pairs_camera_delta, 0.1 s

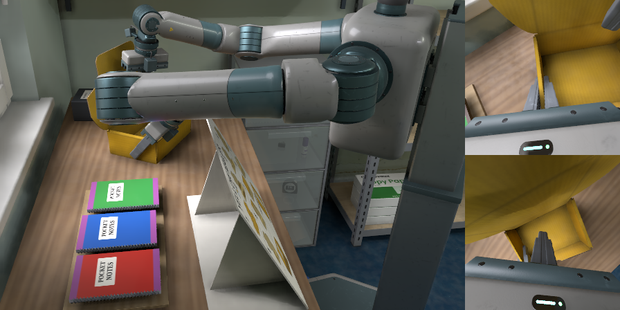R -278 -161 1423, -16 83 53, 81 -19 55, 0. L -284 -7 1375, -62 54 57, 37 -44 82, 9. Base. Camera 1492, 3 -87 -50

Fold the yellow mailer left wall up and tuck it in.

R: position x=-30 y=+34 z=-48 rotation rx=-9.6 ry=+7.4 rz=+1.1 | L: position x=+0 y=+1 z=+0 rotation rx=-1.0 ry=-0.2 rz=+0.2 grip=-9 | base forward=+0 left=+0 turn_left=+0.0
